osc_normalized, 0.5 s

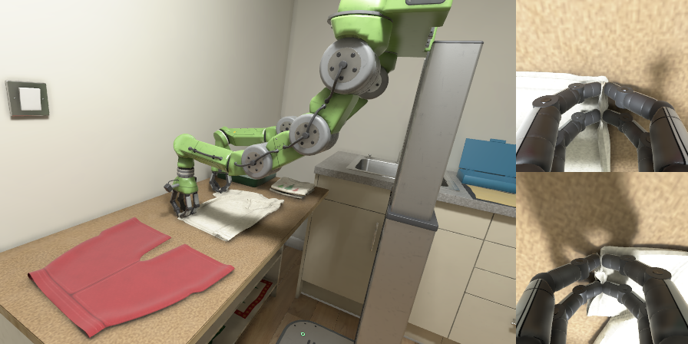R 642 -134 12, 0 0 -100, -90 -44 0, 0, tips 18 -8 143, 18 7 142, -18 6 142, -18 -7 142. L 592 161 12, 1 0 -100, 100 -8 1, 0, tips 18 8 143, 18 -7 142, -18 -7 143, -18 8 142. Base. Camera -44 867 466, 43 -86 -28, -88 -47 10

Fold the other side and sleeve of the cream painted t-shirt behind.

[-0.083, 0.003, 0.238, 0.002, -0.046, -0.108, 1.00, 0.000, 0.000, 0.000, 0.000, -0.006, 0.001, 0.000, -0.007, 0.001, 0.000, 0.000, 0.000, -0.034, 0.005, 0.110, -0.004, -0.047, -0.002, 1.00, 0.000, 0.000, 0.000, 0.000, 0.000, 0.000, 0.000, 0.000, 0.000, 0.000, 0.000, 0.000, 0.000, 0.000, 0.000]
